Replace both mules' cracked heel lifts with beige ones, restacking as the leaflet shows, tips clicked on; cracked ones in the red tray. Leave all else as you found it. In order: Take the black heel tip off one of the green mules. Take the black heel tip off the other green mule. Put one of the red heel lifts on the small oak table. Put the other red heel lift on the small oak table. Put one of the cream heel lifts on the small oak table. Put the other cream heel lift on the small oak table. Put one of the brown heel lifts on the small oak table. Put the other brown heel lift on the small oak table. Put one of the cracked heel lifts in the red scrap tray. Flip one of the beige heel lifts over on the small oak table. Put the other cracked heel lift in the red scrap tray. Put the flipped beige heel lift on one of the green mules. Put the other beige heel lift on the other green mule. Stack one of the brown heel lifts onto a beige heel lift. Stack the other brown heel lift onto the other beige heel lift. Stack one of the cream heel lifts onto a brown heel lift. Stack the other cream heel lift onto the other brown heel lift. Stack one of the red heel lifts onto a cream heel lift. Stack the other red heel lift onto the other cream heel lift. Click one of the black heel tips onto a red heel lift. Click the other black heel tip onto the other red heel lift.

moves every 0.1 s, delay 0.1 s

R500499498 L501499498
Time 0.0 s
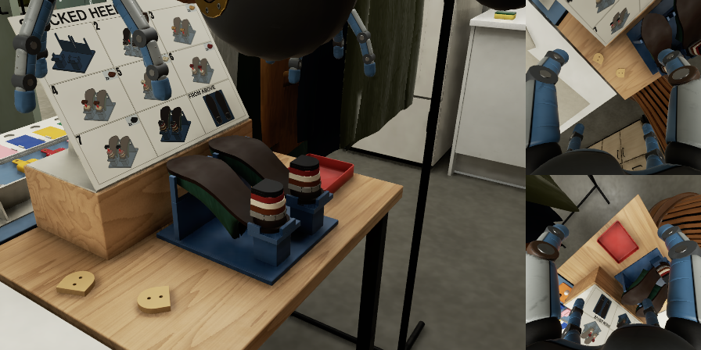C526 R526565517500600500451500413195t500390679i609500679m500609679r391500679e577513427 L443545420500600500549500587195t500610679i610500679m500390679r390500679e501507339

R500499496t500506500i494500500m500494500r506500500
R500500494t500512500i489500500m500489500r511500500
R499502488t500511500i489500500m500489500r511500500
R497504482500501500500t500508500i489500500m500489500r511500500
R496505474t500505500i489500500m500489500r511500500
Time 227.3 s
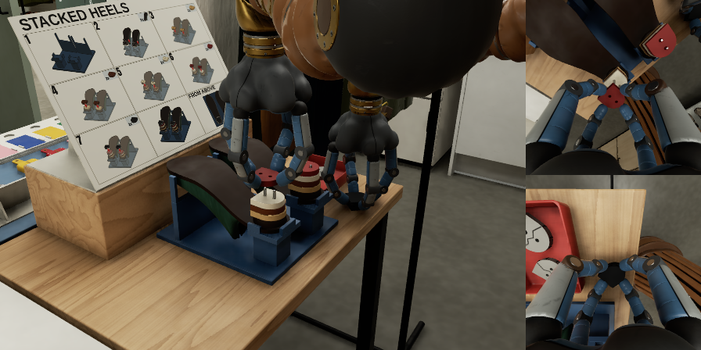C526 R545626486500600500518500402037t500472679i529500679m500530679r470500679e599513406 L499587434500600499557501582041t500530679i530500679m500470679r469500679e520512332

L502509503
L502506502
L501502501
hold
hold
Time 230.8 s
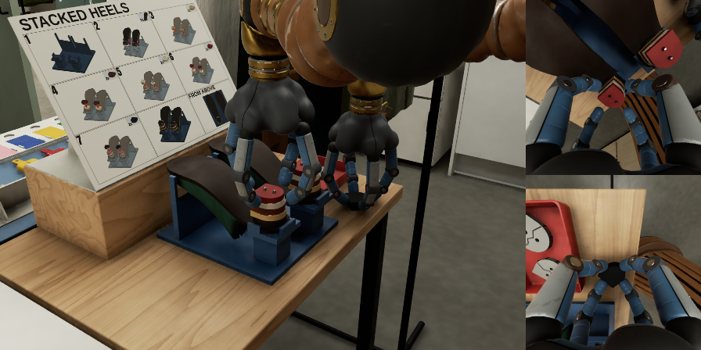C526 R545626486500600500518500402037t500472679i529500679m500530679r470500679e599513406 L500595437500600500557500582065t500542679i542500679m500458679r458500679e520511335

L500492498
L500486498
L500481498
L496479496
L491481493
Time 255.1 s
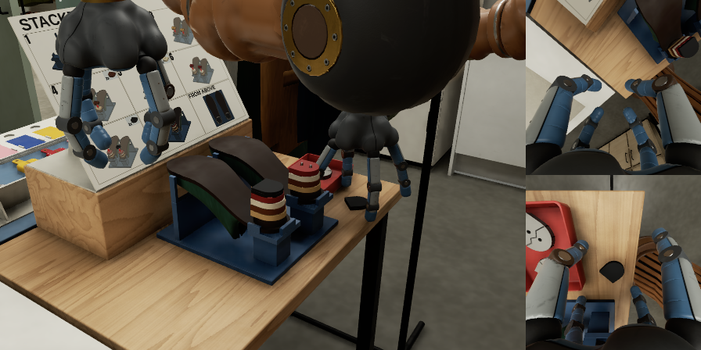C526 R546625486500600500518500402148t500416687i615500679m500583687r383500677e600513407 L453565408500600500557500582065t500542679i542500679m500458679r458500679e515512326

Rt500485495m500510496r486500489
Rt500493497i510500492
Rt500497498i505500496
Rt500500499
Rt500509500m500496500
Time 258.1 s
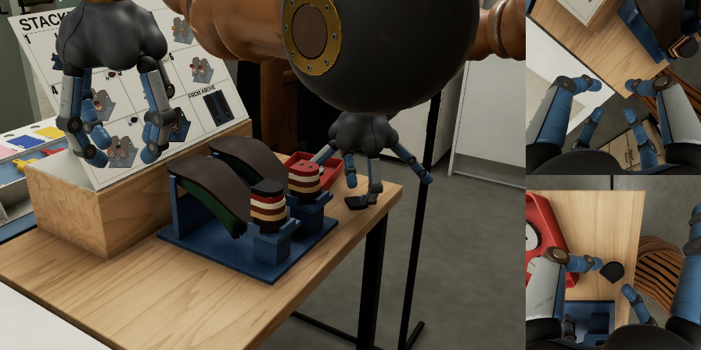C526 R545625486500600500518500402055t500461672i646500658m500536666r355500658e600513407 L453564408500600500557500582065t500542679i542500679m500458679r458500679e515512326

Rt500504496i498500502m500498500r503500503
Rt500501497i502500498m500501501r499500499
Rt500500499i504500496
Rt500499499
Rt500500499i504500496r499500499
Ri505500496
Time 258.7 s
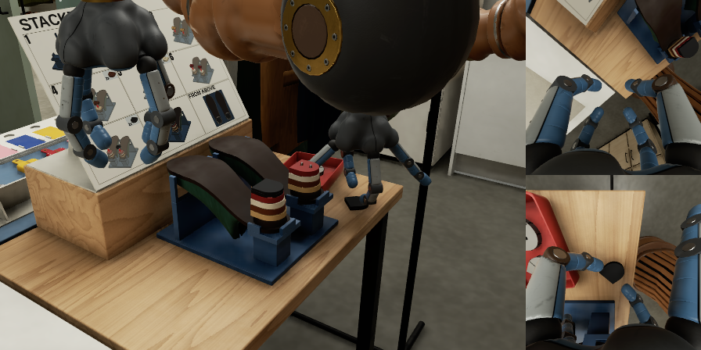C526 R545625486500600500518500402053t500463667i643500660m500536666r354500657e600513407 L453564408500600500557500582065t500542679i542500679m500458679r458500679e515512326

hold
Ri503500497
hold
Ri499500500
hold
hold
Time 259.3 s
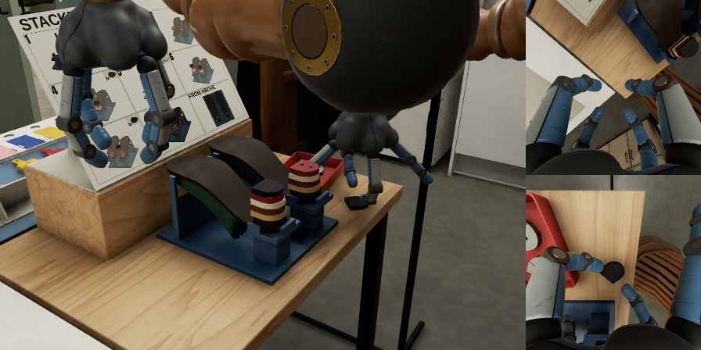C526 R545625486500600500518500402052t500464666i646500657m500536666r354500657e600513407 L453564408500600500557500582065t500542679i542500679m500458679r458500679e515512326

hold
Ri500500501
hold
Ri500500501
hold
hold
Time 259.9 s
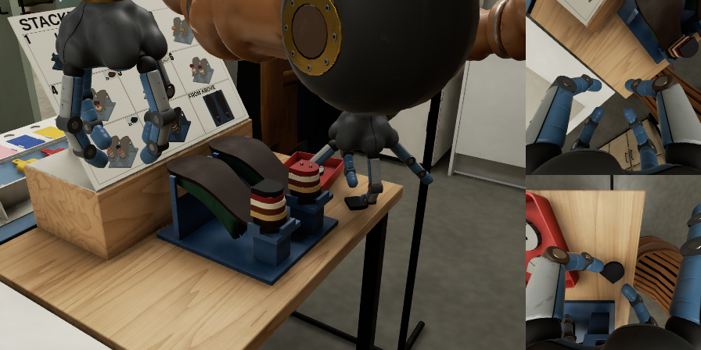C526 R545625486500600500518500402052t500464666i646500657m500536666r354500657e600513407 L453564408500600500557500582065t500542679i542500679m500458679r458500679e515512326

hold
hold
Rt500503497m500498497
R500501498500500502500t500503499i500500499m500497499r502500502
R500502498499501503500t500500499i502500498m500500499r500501500
R500503498499501504500t500500499i502500498m500500499r500501500
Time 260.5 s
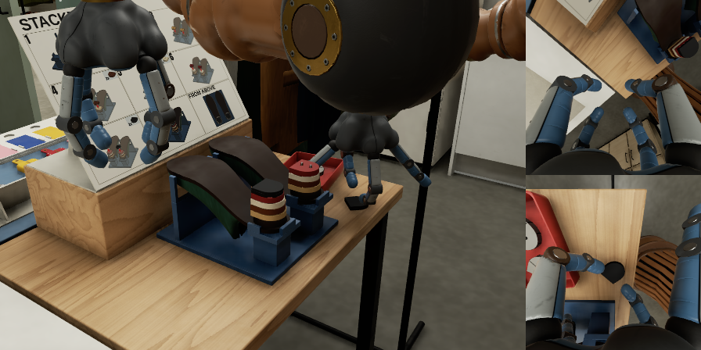C526 R545626486498600500518500402048t500466665i643500661m500534665r355500658e600513407 L453565408500600500557500582065t500542679i542500679m500458679r458500679e515512326

R500503499499501504500t500501500i501500499m500498498r504500503
R501503499500501504500t500500501i503500497m500500499r499500500
R500503499500501504500t500501500m500499500
R500503498499501503500t500500498m500501499
R500502498i505500496
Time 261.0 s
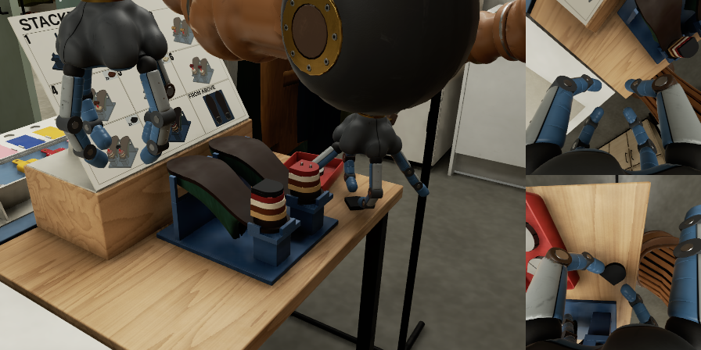C526 R545628485491600498516499401047t500466664i641500662m500533663r354500657e600513407 L453564408500600500557500582065t500542679i542500679m500458679r458500679e515512326

R500502499500500501500
R500502499
R500501499
R501501498
R501502498
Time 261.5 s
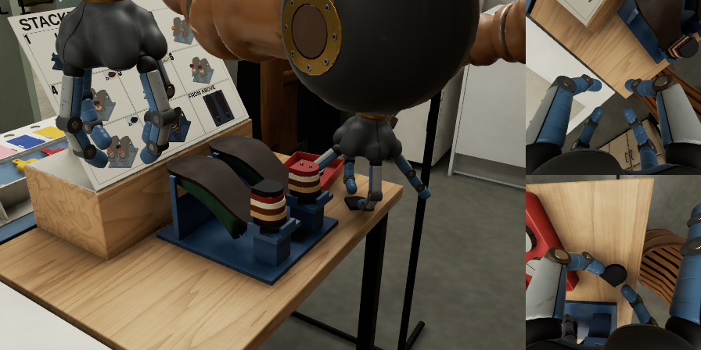C526 R545629486490599498516499401048t500466663i646500658m500534662r354500657e600513407 L453564408500600500557500582065t500542679i542500679m500458679r458500679e515512326

R500502498
R500502499
R500502499
R500501499
R500501499
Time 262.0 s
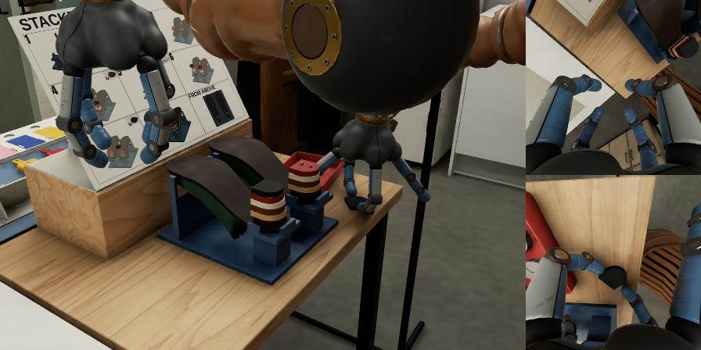C526 R545631485490599498516499401048t500466663i646500658m500534662r354500657e600513407 L453564408500600500557500582065t500542679i542500679m500458679r458500679e515512326

R501502499
R501502499
R501502499t500501499
R501502498
R501499498m500500501
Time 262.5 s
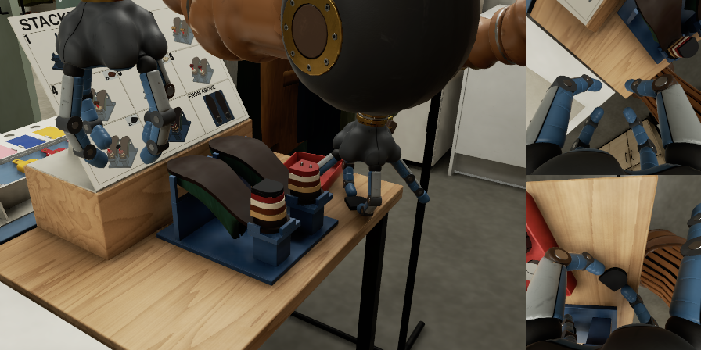C526 R545632486490599498516499401047t500467661i646500658m500534662r354500657e599513408 L453564408500600500557500582065t500542679i542500679m500458679r458500679e515512326

Rt500500501
R500499499t500499501
Rt500499501
hold
Rm500500501
Rt500504501m500496501
Rm500495500
Rm500495500
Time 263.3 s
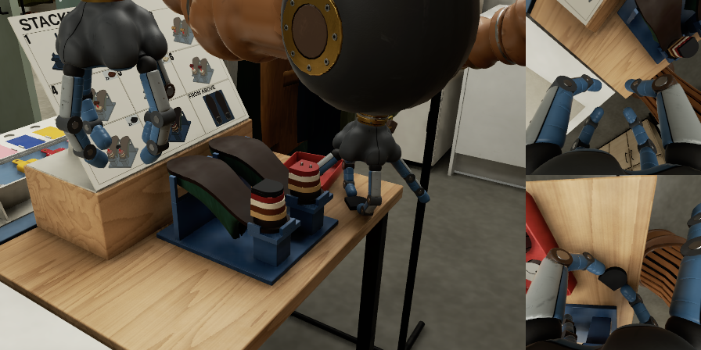C526 R545631485490599498516499401043t500469663i646500658m500532663r354500657e599513408 L453564408500600500557500582065t500542679i542500679m500458679r458500679e515512326

Rt500501500m500499500
Rt500502499i499500501m500497498r502500502
Rt500504498i495500505m500495497r507500506
Ri493500506
R501500498i492500507r508500506
Ri492500506r508500506
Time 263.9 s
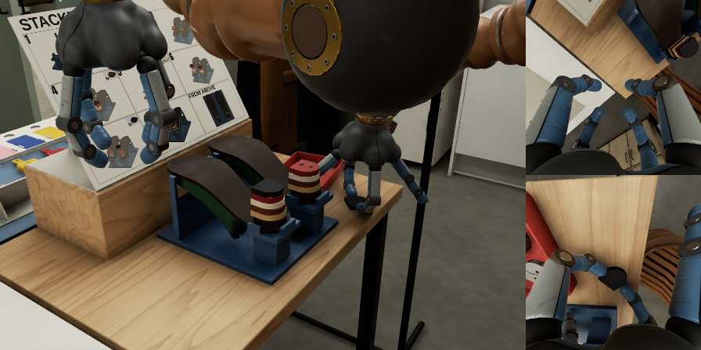C526 R545631486490599498516499401039t500471662i642500661m500530663r359500662e599513408 L453565408500600500557500582065t500542679i542500679m500458679r458500679e515512326

Ri492500506r508500506
Rr508500505
R500500499i494500504r508500505
hold
Rr508500505
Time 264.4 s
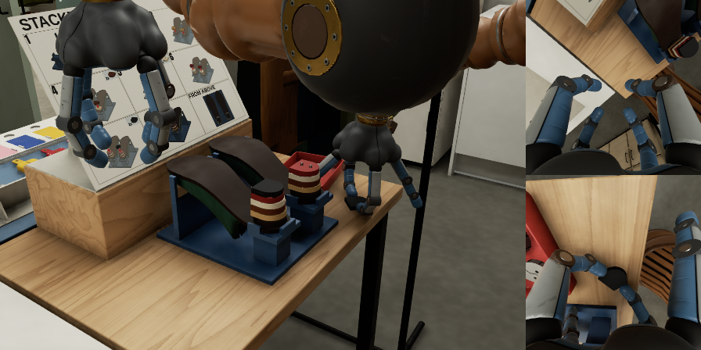C526 R544631485490599498516499401039t500471662i631500669m500530662r368500668e599513408 L453564408500600500557500582065t500542679i542500679m500458679r458500679e515512326

R501501499i497500501
hold
R502500499i497500502
Ri494500503
hold
Ri497500501
hold
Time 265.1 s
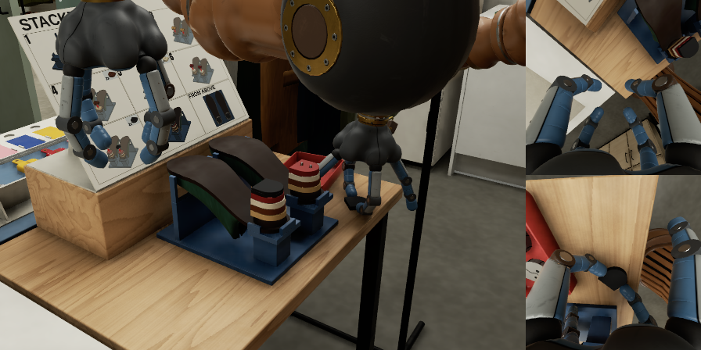C526 R544631485489599497516499401039t500471662i621500675m500530662r370500670e599513407 L453565408500600500557500582065t500542679i542500679m500458679r458500679e515512326

R501499499500500500500
R501498499
R501496499501500498500
R501495499i499500501r505500503
R500494499
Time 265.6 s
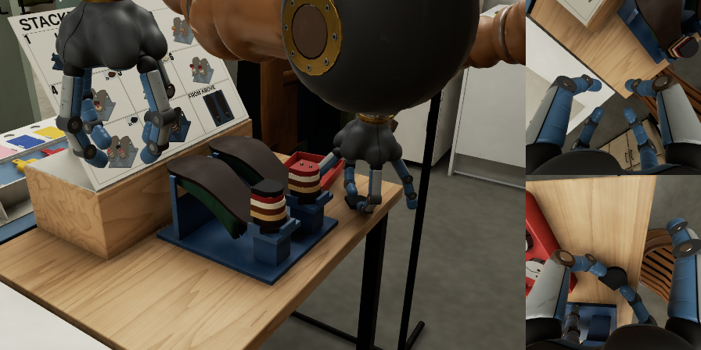C526 R545630485489599498516500401039t500471663i622500674m500530662r373500672e600513407 L453564408500600500557500582065t500542679i542500679m500458679r458500679e515512326

R499494500
R500496500
R500498499
hold
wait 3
R500497499t500504498i501500499m500494497
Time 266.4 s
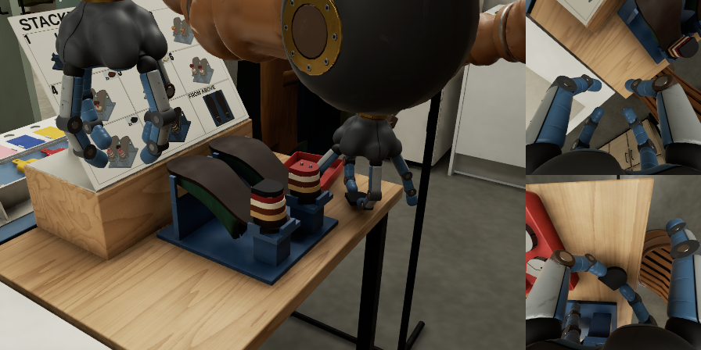C526 R545629485490599498516500401039t500471663i621500675m500530662r377500674e600513407 L453564408500600500557500582065t500542679i542500679m500458679r458500679e515512326

R500496499t500507496i502500499m500489494
R501495499t500510494i500499500m500485491r501500500
R501494499i497500501r502500501
R500494500t500510494i495500502m500485491r503500501
R500495500i496500502r505500502
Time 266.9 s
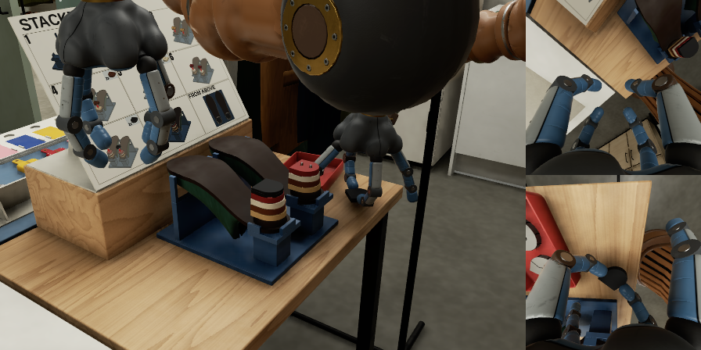C526 R545627486490599498516500401037t500472662i620500675m500529662r378500674e601513406 L453564408500600500557500582065t500542679i542500679m500458679r458500679e515512326

R500495499i497500501
R501495499r503500501
hold
hold
hold
R500499499
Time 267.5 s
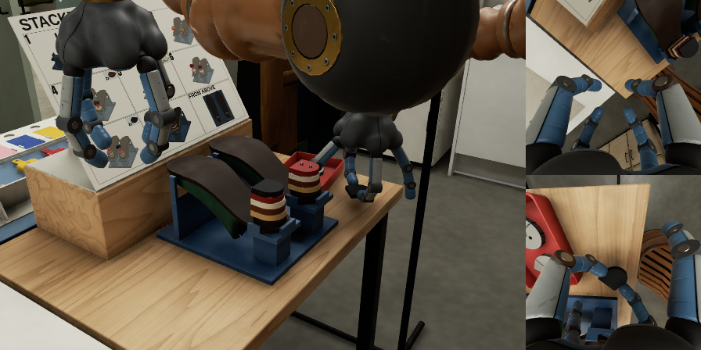C526 R545625486490599498516500401037t500473662i616500677m500529662r384500676e602513406 L453564408500600500557500582065t500542679i542500679m500458679r458500679e515512326

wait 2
Rr505500502
Rr509500504
Rr510500504
Rr510500504
Rr510500503
Rr510500503
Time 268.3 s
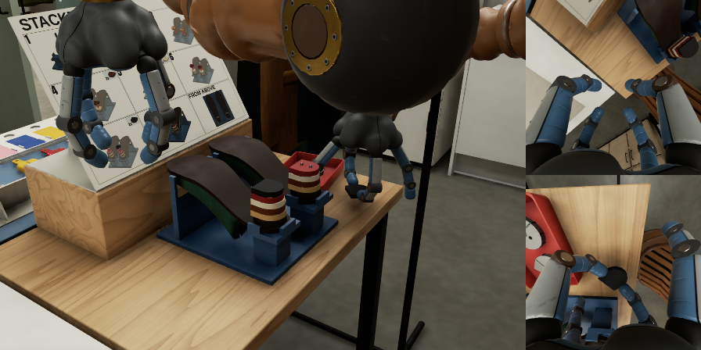C526 R545625486490599498516500401037t500473662i616500677m500529662r395500681e602513406 L453564408500600500557500582065t500542679i542500679m500458679r458500679e515512326

Rr511500503
Rr511500502
hold
hold
R500496499
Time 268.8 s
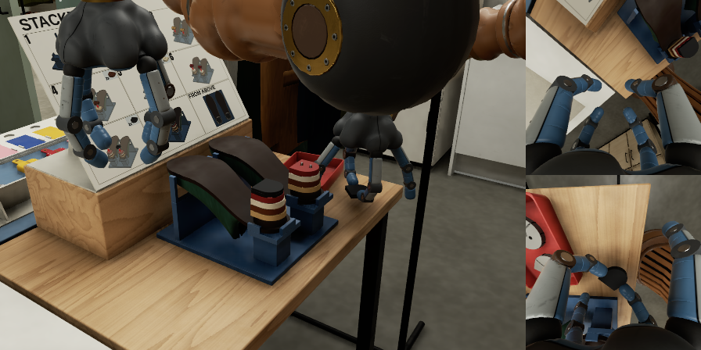C526 R545625486490599498516500401037t500473662i616500677m500529662r410500684e602513406 L453564408500600500557500582065t500542679i542500679m500458679r458500679e515512326

R500492499
R500488499
R500484499
R500482498500501500500
R498481498500503500500
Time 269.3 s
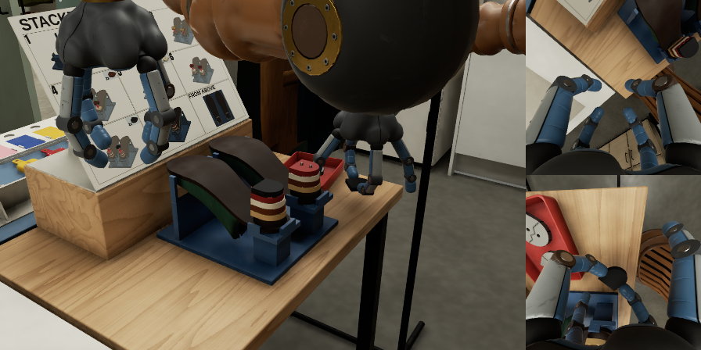C526 R544619486490599498516500401036t500473662i616500677m500529662r411500684e604512404 L453565408500600500557500582065t500542679i542500679m500458679r458500679e515512326

R497477497500506500500
R496472495500509500500
R495467494500511500500
R494463493500513500500
R493463491499514500500
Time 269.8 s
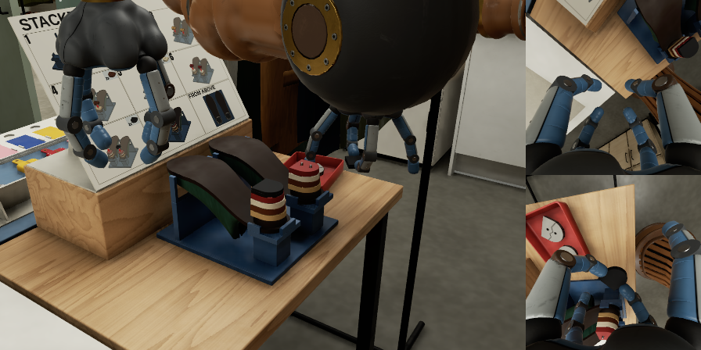C526 R542606485490599500502500400036t500473662i616500677m500529662r411500684e607511401 L453565408500600500557500582065t500542679i542500679m500458679r458500679e515512326

R490465489499514500500
R486472486500515500500
R482481483500515500500
R478488480499516500500
R475493477499516500500e493501495
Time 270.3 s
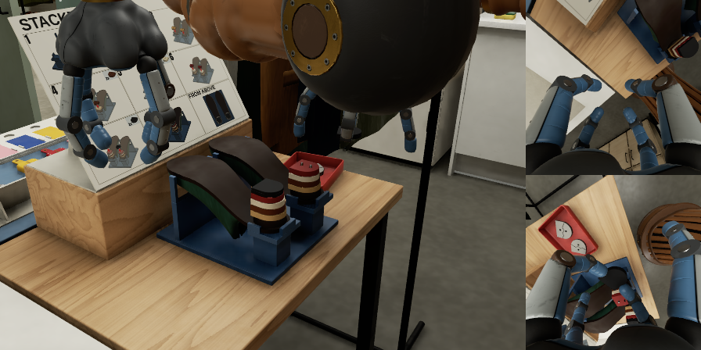C526 R536589478490599503474500403036t500473662i616500677m500529662r411500684e609510396 L453564408500600500557500582065t500542679i542500679m500458679r458500679e515512326

R474496476500515500500
R474498476500515500500
R477499479500513500500
R482501483500510501500
R488503488499506501500
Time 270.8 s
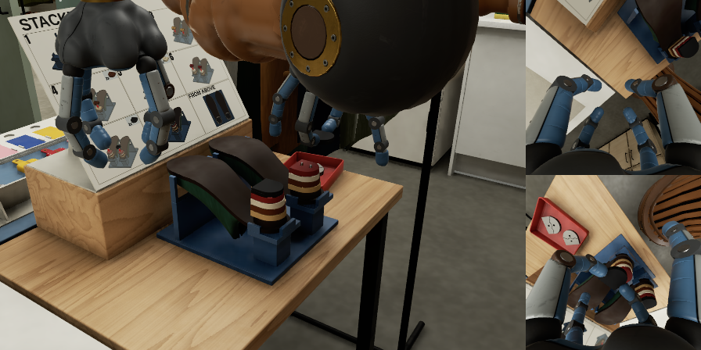C526 R522588466492599506447500415036t500473662i616500677m500529662r411500684e607510394 L453564408500600500557500582065t500542679i542500679m500458679r458500679e515512326

R493505491499503500500
R495508494
R496510495500500501500
R497510496
R498510496
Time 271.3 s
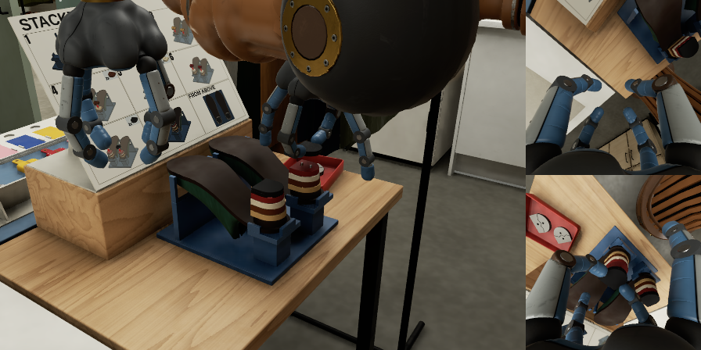C526 R517592462491599506442500419036t500473662i616500677m500529662r411500684e605511395 L453565408500600500557500582065t500542679i542500679m500458679r458500679e515512326

R499508496
R499506497
hold
hold
hold
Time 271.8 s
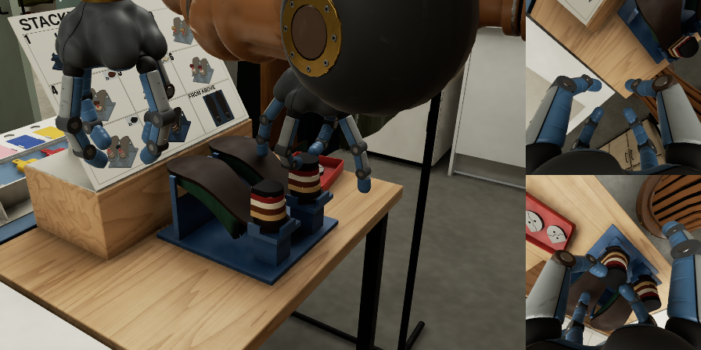C526 R516596461491599505442499419036t500473662i616500677m500529662r411500684e605511395 L453564408500600500557500582065t500542679i542500679m500458679r458500679e515512326

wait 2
Rr505500500
Rr511500501
Rr511500501
Rr511500501
Rr511500500
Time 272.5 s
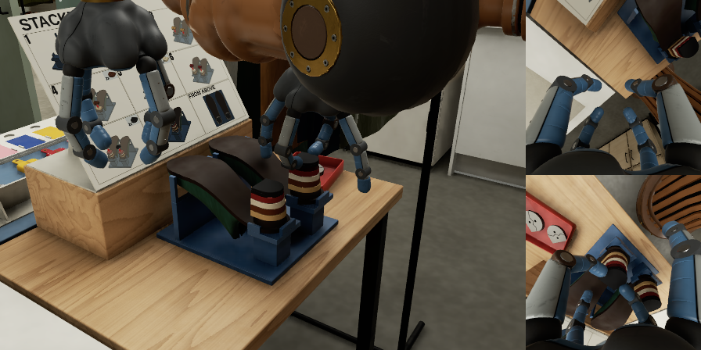C526 R516596461491599506442499419036t500473662i616500677m500529662r421500685e605511395 L453564408500600500557500582065t500542679i542500679m500458679r458500679e515512326

Rr509500500
Rr507500500
R501500499501501499500
hold
R501500499500500500500
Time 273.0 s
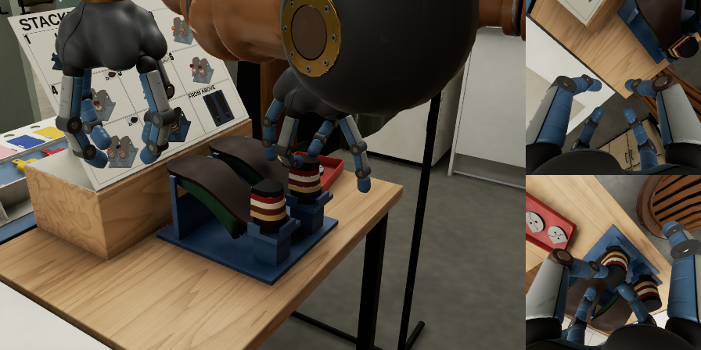C526 R516596461492599506441500419031t500475662i616500677m500526661r432500685e605511395 L453565408500600500557500582065t500542679i542500679m500458679r458500679e515512326

hold
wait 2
R501500499
R501501499
R501502499
R501502499
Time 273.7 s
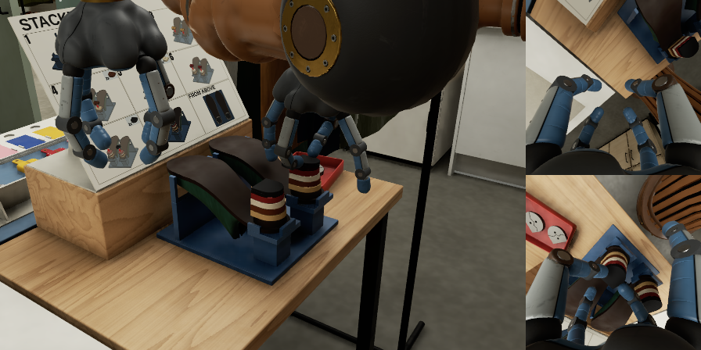C526 R516596461492599506441500419031t500475662i616500677m500526660r433500685e605511395 L453564408500600500557500582065t500542679i542500679m500458679r458500679e515512326

R501502499
R501503499
R501499499
Rr502500499
hold
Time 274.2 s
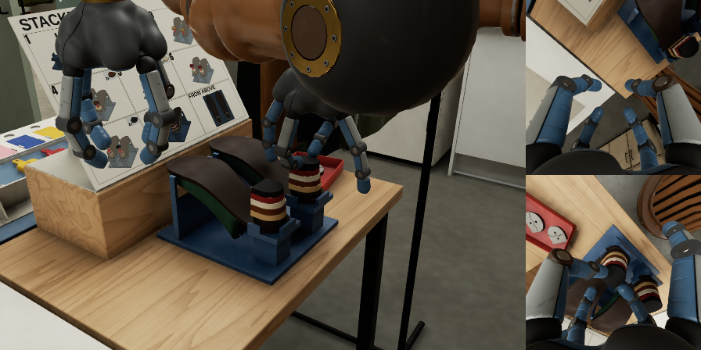C526 R516596461492599506441500419031t500475661i616500677m500526661r433500685e605511395 L453565408500600500557500582065t500542679i542500679m500458679r458500679e515512326

Rr502500499
Rr503500499
hold
Rr503500499
R501500499501500500500
R501500499501500499500
R501500499502500498500
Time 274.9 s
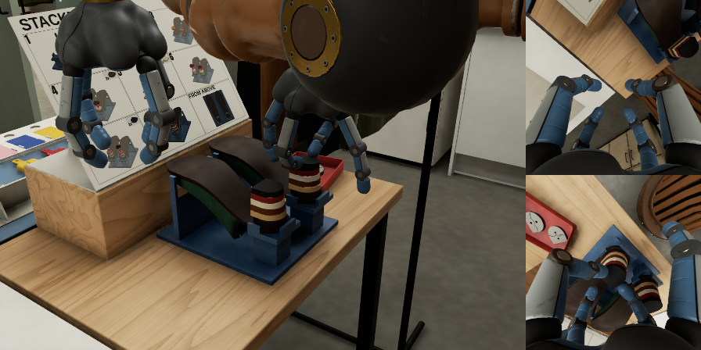C526 R516596461492599507441501419031t500475661i616500677m500526661r438500683e605511395 L453564408500600500557500582065t500542679i542500679m500458679r458500679e515512326

R501501499503500498500
R500501498503500498500
R500501498503500498500
R501501499503500498500
R501501499503500498500
